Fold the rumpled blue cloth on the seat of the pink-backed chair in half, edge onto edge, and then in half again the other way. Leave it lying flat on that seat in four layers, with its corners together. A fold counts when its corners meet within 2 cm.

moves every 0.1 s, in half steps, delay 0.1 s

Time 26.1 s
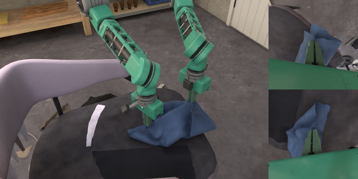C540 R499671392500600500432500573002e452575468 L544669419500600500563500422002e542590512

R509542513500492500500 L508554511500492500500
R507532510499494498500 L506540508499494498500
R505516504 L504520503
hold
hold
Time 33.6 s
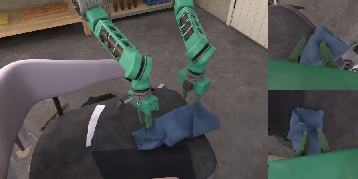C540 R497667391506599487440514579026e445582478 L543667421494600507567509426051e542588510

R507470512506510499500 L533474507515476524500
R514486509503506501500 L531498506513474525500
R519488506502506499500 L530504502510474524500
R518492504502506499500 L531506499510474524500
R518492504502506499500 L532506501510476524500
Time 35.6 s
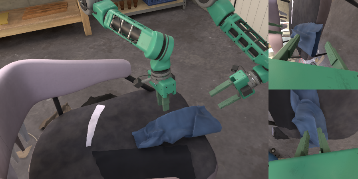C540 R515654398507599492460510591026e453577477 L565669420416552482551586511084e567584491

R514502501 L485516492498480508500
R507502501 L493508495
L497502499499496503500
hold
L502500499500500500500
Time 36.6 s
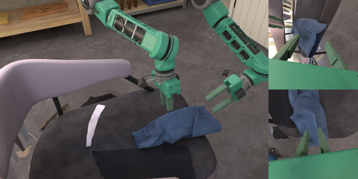C540 R517655399507599492460510591026e454576476 L562672418416547471544588515084e566586494

R500562500511506503500
R498572501511506503500
R498576501508506502500
R498568501
R500552500
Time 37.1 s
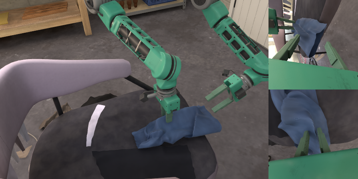C540 R517672399504600501464500593026e461572467 L562672418417547471545588515084e566586494

R500534500500500500500e515488481
Re507496492
hold
hold
hold
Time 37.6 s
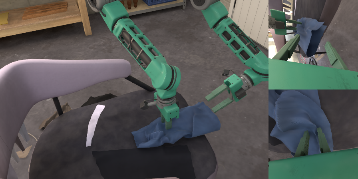C540 R517679399504600502464500593026e464569463 L562672418416547471544588515084e565586494

hold
R500502500
hold
R500504500
hold
hold
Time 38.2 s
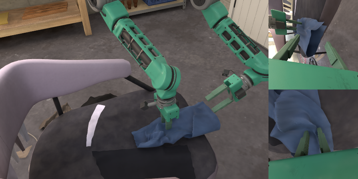C540 R517680399504600502464500593026e464568462 L562672418416547471544588515084e565586494

R500502500
hold
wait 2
R499504503500500500490
R501506502500500500490
R501506502500500500490e500504500
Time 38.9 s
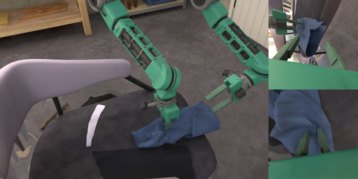C540 R517680399504600502464500593026e464568462 L562672418416547471544588515084e565586494

R500504500e498506501
R498506501500500500490e500502500
R500504500500500500491e503498496 Le503494496
R500504500500500500492e501498497
R500502500500500500492e500500500
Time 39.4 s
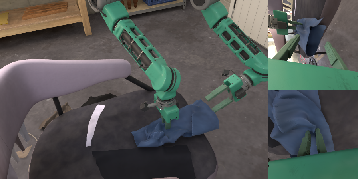C540 R517681399503600502464500593017e465569461 L562672418416547472544588515084e565586494

R500502500500500500492e500500500
hold
R500500500500500500495
hold
hold
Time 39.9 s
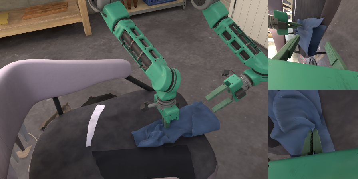C540 R517682399504600502464500593003e465569461 L562672418416547472544588515084e565586494

hold
R496498500500498500500
R491492500500494500500e483522516
R483490498500486500500e477530521
R476492497500480500500e475530518
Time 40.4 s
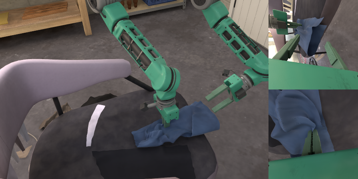C540 R516681399504600502462500593002e463571463 L563672418416547471544588515084e566586494

R471496497500478500500
R470498495500478500500
R478500496500480500500
R485498497500486500500
hold
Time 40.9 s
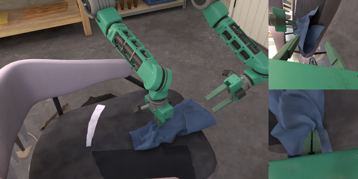C540 R509679398503600502444500583002e457577467 L562672418416547471544588515084e566585494

R497500499501498502500
hold
hold
hold
hold
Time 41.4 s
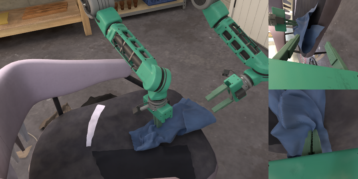C540 R509679398503600503443499582002e457577466 L562672418416547471544588515084e566585494

hold
hold
hold
L489504497
L477508494
L461512491
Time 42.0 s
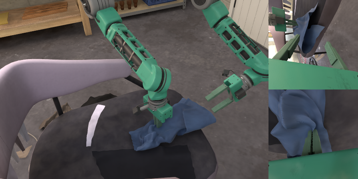C540 R509679398503600503443499582002e457577466 L561672418416547471544588515084e565586494

L455516488
L452518487
L454518486
L464516487
L476512493
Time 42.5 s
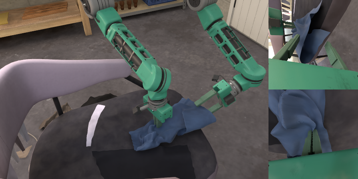C540 R509679398503600503443499582002e457577466 L550676415416547472544588515084e561587493

L489508497
hold
hold
hold
L499500498500500500460
L499500498500500500460
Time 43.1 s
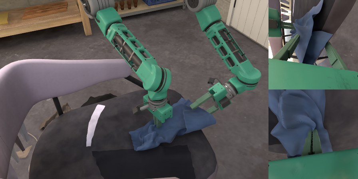C540 R509679398503600503443499582002e457577466 L547678414416547471544588515084e560588493

L500500500500500500460
hold
hold
L498500501500500500460
L500500500500500500460
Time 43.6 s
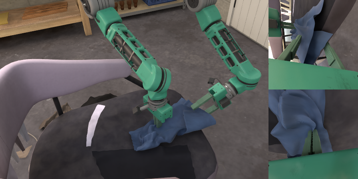C540 R509679398503600503443499582002e457577466 L547678414416547471544588515069e560588493

L500500500500500500460
L500498500500500500490
L500500500500500500490
L499500498500500500490
L499500498500500500490
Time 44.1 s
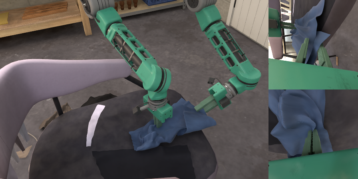C540 R509679398503600503443499582002e457577466 L547678414416547472544588515024e560588493

L500500500500500500490
L500500500500500500490
L500500500500500500493
L498500501500500500495
hold
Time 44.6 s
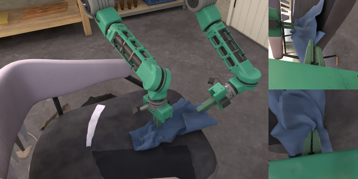C540 R509679398503600503443499582002e457577466 L547678413416547471544588515003e560588493

hold
hold
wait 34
L499500498
L496500497
L495500498
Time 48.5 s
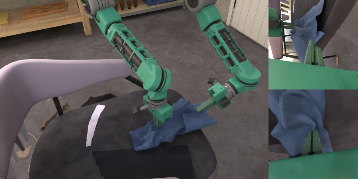C540 R509679398503600503443499582002e457577466 L547678413416547471544588515003e560588493

L493498499
L492498498
L492500498
L492500498
L492500498
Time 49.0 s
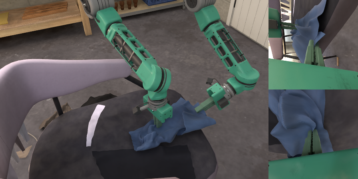C540 R509679398503600503443499582002e457577466 L545678413416547471545588515003e559588493

hold
hold
hold
R500500500500500500522
hold
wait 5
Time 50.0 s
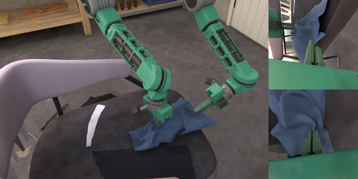C540 R509679398503600503443499582005e457577466 L544678413416547471544588515003e559588493

hold
hold
hold
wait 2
R500496500
R500492500
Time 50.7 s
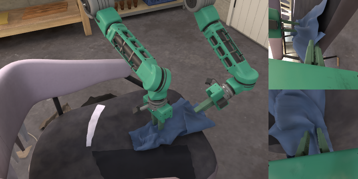C540 R509679398503600503443499582024e457577466 L544678413416547471544588515003e559588493

R500488500
R498484501
R499476498497500499500
R500460496492502498500
R496446484486502499500
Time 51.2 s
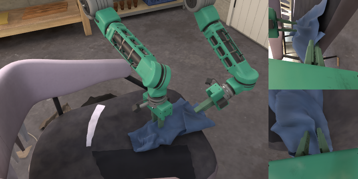C540 R509674397503600501443501582024e454580471 L544678412416547471544588515003e559588493

R491436466478502496500
R488434443470502495500
R482446428468502494500
R483460425470500495500
R486470439478500496500
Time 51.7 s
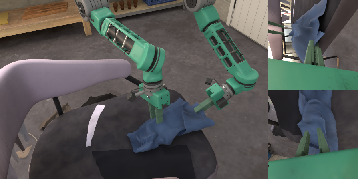C540 R506660387507598480445521581024e449584477 L544678413416547472544588515003e559588493

R492480464485500497500
R497492486
R499500498
hold
hold
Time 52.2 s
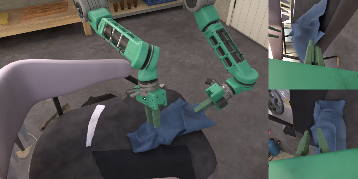C540 R504655378509595469445531578024e448584477 L544678413416547471544588515003e559588493

R492510493498500501476
R485522488
R476534481500502500500
R472542476
R474550477
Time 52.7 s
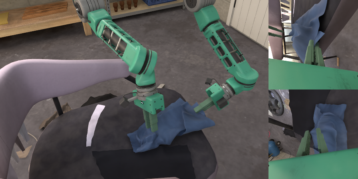C540 R501660375508594468446531578017e447584475 L544678413416547471544588515003e559588493

R480556483
R487558489
R494558492
R497548495
R498532496
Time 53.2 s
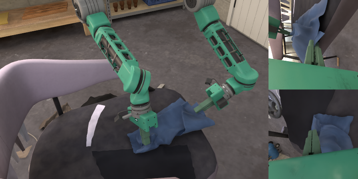C540 R496675371508594468446531578000e448582469 L544678413416547471544588515003e559588493

R497518499
hold
hold
hold
hold
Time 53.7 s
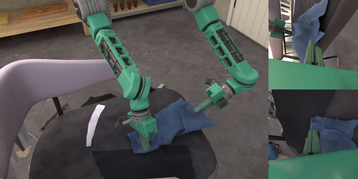C540 R496679371508594468446531578000e449581467 L544678413416547471544588515003e559588493

hold
R500500500
R502498499
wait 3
R498506501501500502500
R498510501
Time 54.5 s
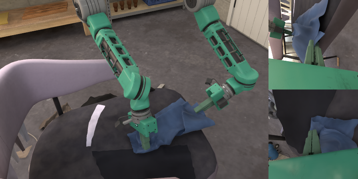C540 R496679371508595468446531578000e450581466 L544678413416547471544588515003e559588493

R500510500
R500510500
R498508501
R498506501
hold
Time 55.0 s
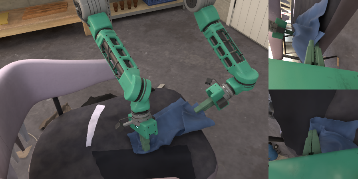C540 R496681370508595468446531578000e450580465 L544678413416547471544588515003e559588493

hold
hold
R499506503502498499500
R499508503
R499510503
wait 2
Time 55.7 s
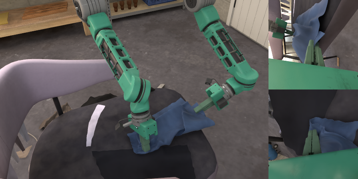C540 R496682370509595469445530578000e451579464 L544678413416547471544588515003e559588493

hold
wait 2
R499502503
R500490504
R503464505
R510440506
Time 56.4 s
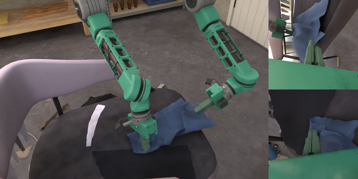C540 R496680371508595469445530578000e450580465 L544678412416547471544588515003e559588493

R520434508
R531440511
R544458515
R558478519
R559504521
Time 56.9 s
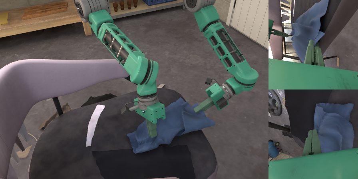C540 R504666374508595469445530578000e449583472 L544678412416547471544588515003e559588493

R551524516
R532548510
R516560501
R504556500
R504540498
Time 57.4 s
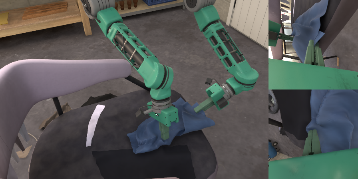C540 R514676377508595469445530578000e457578467 L544678413417547471545588515003e559588493

R503528501
R501520502
R498516501
R498512501e513472482
Re506484490
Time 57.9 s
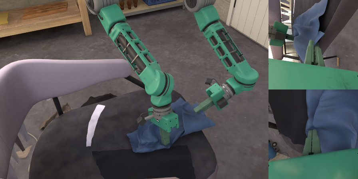C540 R515681377509595469445530578000e462571461 L544678413416547471544588515003e559588493

R497508504
hold
hold
hold
R498494505503502501500e482538525
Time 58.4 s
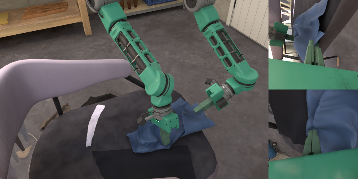C540 R515682377509595469445530578000e463568459 L544678413416547471544588515003e559588493

R499476512507504501500e471556540
R503452523512506501500e473552539
R508438532516508501500e481534533
R514452552522510499500e489522526
R520472571525512500500
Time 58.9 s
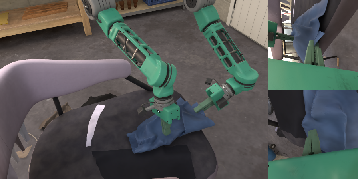C540 R516672383507597479449522583000e458579467 L544678413416547471544588515003e559588493

R519490583527512499500
R519502583525512500500
R513528568521510500500
R511548546516506501500
R505554527511504499500
